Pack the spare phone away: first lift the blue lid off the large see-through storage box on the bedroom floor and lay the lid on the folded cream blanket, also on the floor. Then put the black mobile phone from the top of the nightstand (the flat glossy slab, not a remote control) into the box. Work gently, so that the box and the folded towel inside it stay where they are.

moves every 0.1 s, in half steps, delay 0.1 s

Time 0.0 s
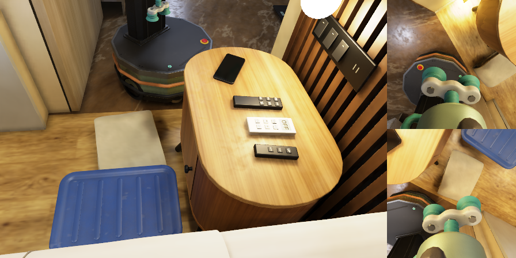C550 R484594421501600499441500419040e466488479 L566588517498600500443499418040e568496583

hold
R498504490500496500500
R493510475500490500500
R486520454500482500500
R478526436500474500500
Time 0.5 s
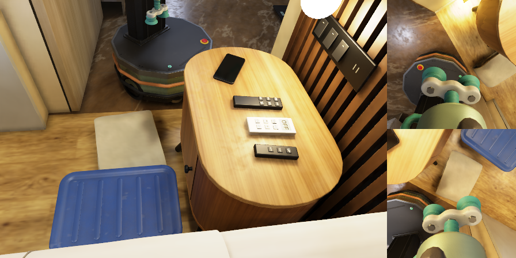C550 R482597415501600500449500414040e467490475 L566588517498600500443499418040e568496583

R469532419500470500500
R465534405500468500500
R465534397499470499500
R468536394497470500500
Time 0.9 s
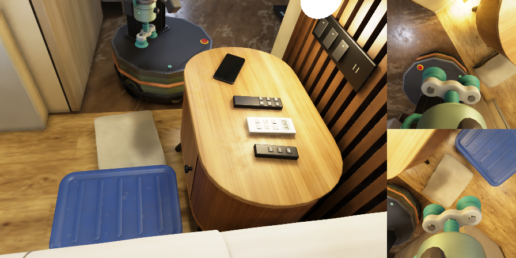C550 R476604395502600500469501405040e467502461 L566588517498600500443499418040e568496583

R469538395497470500500
R469538398497468500500
R467540401499468499500
R465542402499470499500
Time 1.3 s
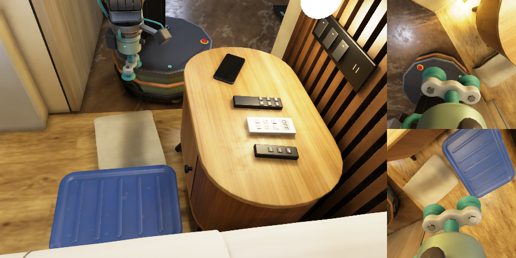C550 R469612374501600501491501400040e465521448 L566588517498600500443499418040e568496583

R467538412499470499500
R476530426497470500500
R484520444497472500500
R490512461499478499500
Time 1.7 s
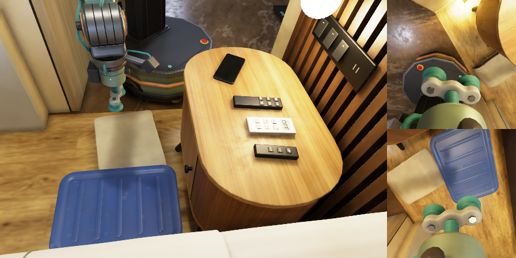C550 R464618360501600501512501401040e459542439 L566588517498600500443499418040e568496583

R495508476499486499500
hold
R500500497
hold
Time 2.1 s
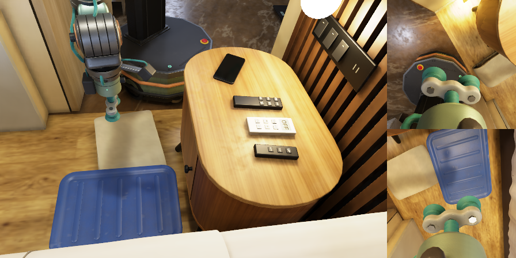C550 R464618358501600500516500401040e457549437 L566588517498600500443499418040e568496583

hold
L500502500
R501506501e501504501 L500506500e500506500
R501514501e501512501 L500514500e500514500
R500522500e500522500 L500522500e499522501
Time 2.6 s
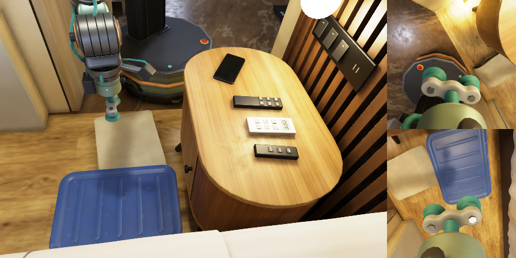C550 R464620358501600500516500401040e457550437 L566589517498600500443499418040e568497583

R500528500e500530500 L500528500e499528501
R500534500e500536500 L500534503e500536503
R500540500e500542500 L500540500e501542501
R500546500e500546500 L500548500e501546499
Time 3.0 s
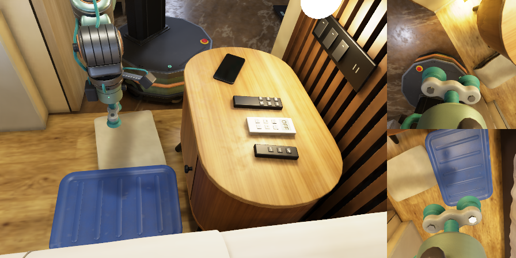C550 R464626358501600500516500401040e457557437 L566595517498600500443499418040e568505583

R500554500e500550500 L500554500e503548497
R500554500e500550500 L500554500e503548497
R500548500e500548500 L500548500e501546499
R500542500e500544500 L500544500e500544500
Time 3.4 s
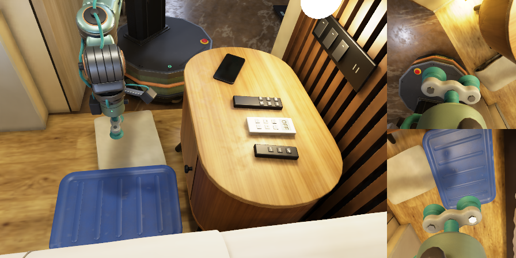C550 R464637357501600500516500401040e457568437 L566606517498600500443499418040e568515582

R499542501e500542500 L500542500e501542501
R500542500e500542500 L501542501e500542500
R500540500e500542500 L501540501e499540501
R500542500e500542500 L500542500e500542500
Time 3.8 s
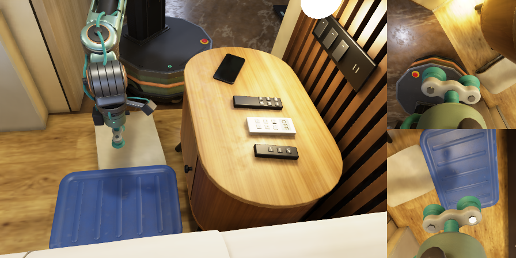C550 R464646357501600500516500401040e457577437 L566615517498600500443499418040e568523582

R500540500e500542500 L499540501e500542500
R501540501e500542500 L500540500e500542500
R500542500e500542500 L500542500e500542500
R500542500e500542500 L500544500e500542500
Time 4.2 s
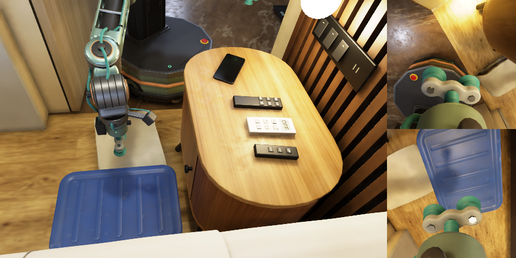C550 R464656357501600500516500401040e457585437 L566625517498600500443499418040e568532582

R500542500e500542500 L500542500e500542500
R500540500e500540500 L500540500e500542500
R500540500e500540500 L500540500e501542501
R500540500e500542500 L500540500e499542501
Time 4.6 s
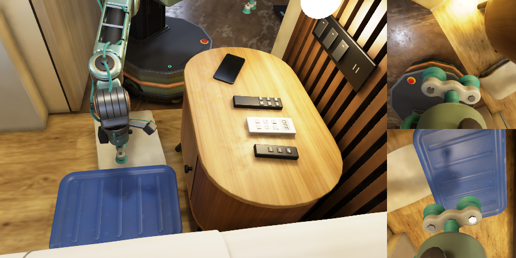C550 R464663357501600500516500401040e457594437 L566633517498600500443499418040e568541582

R501544501e500544500 L500544500e500544500
R501542501e500544500 L499544501e500544500
R499542501e500542500 L499542501e500542500
R499540501e500540500 L501540501e499540501
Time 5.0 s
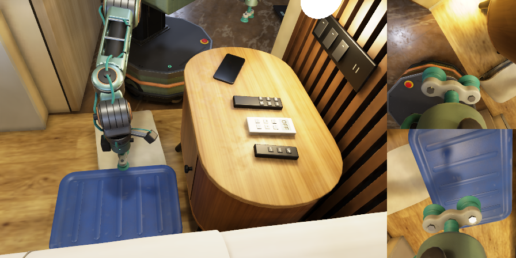C550 R464673358501600500516500401040e457603437 L566643517498600500443499418040e568550582

R500542500e500544500 L501542501e500542500
R500542500e500544500 L500542500e500544500
R500542500e500544500 L500544500e500544500
R500542500e500544500 L500544500e500544500
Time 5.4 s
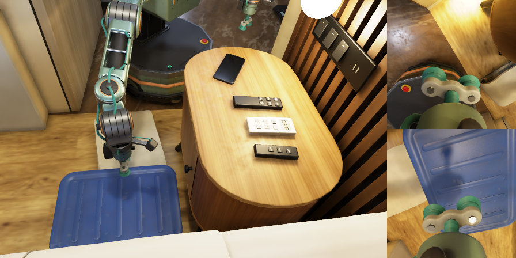C550 R464681358501600500516500401040e457612437 L566651517498600500443499418040e568559582

R500544500e500544500 L500544500e500544500
R500544500e500544500 L500544500e500544500
R500542500e500542500 L500542500e500542500
R500540500e500540500 L500540500e500542500
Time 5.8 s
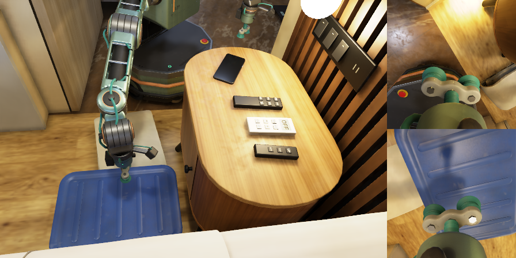C550 R464692358501600500516500401040e457621437 L566661517498600500443499418040e568568582

R500540500e500542500 L500540500e500542500
R500542500e500542500 L500542500e500542500
R500542500e500542500 L500542500e500542500
R500542500e500542500 L500542500e500542500
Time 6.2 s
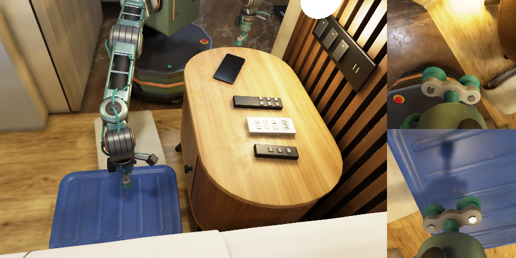C550 R464700358501600500516500401040e457630437 L566670517498600500443499418040e568577582

R500540500e500542500 L500542500e500542500
R500540500e500540500 L500540500e499540501
R500536500e500538500 L500536500e497540503
R500530500e499534501 L500530500e497538506
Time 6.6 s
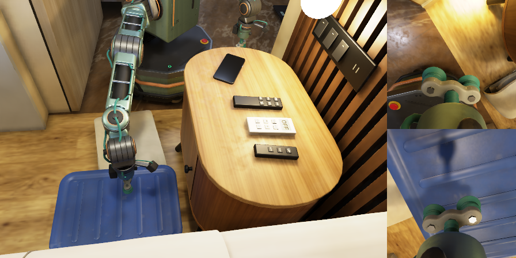C550 R464708357501600500516500401040e457638437 L566677517498600500443499418040e568585582

R500522500e499526501 L499522501e499528504
R500514500e500516500 L499514501e499516501
Re500508500 L501508501
hold
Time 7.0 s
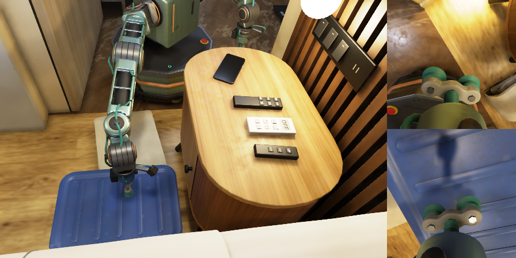C550 R464712357501600500516500401040e457642438 L566681517498600500443499418040e568590583

hold
R500500500500500500460
R500504500
R499508501
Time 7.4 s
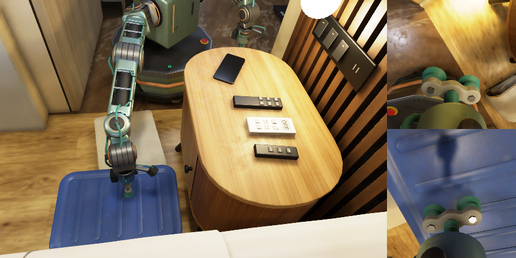C550 R464712357501600500516500401040e457643438 L566681517498600500443499418040e568590583

R499510501
R500512500
R501512499
R500512500
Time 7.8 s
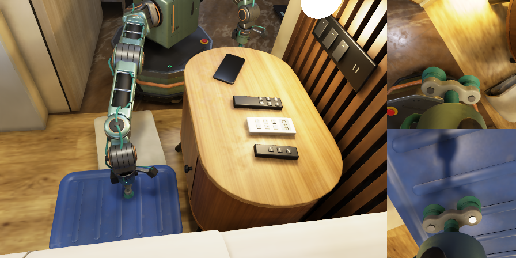C550 R464715357501600500516500401000e457644437 L566681517498600500443499418040e568590583

R499510501
R499510501
R500510500
R500512500
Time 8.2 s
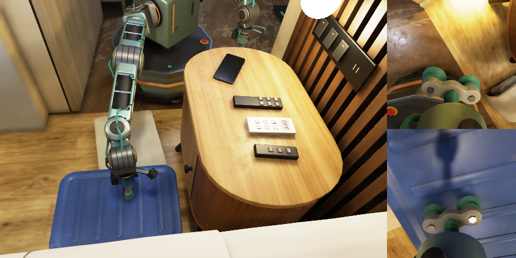C550 R464717358501600500516500401000e457645437 L566681517498600500443499418040e568590583

R500510500
R499510499
R499510499
R500510500
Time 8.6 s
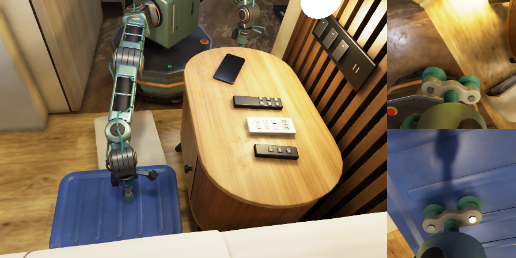C550 R463719357501600500516500401000e457647437 L566681517498600500443499418040e568590583

R500510500
R500512500
R499512501
R500500500
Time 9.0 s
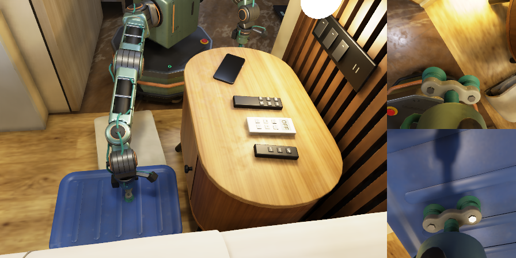C550 R464721358501600500516500401000e457649437 L566681517498600500443499418040e568590583

hold
hold
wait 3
R500490500
R500478500
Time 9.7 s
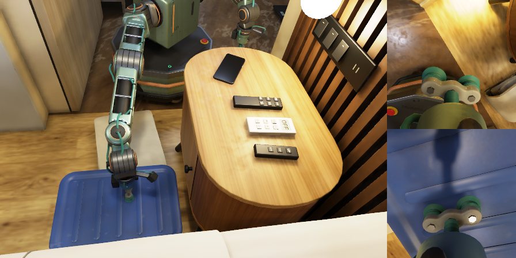C550 R464720358501600501516500401000e457648437 L566682517498600500443499418040e568590583

R500460500
R499446501499502501500
R499428504499508501500
R500418511500518500500
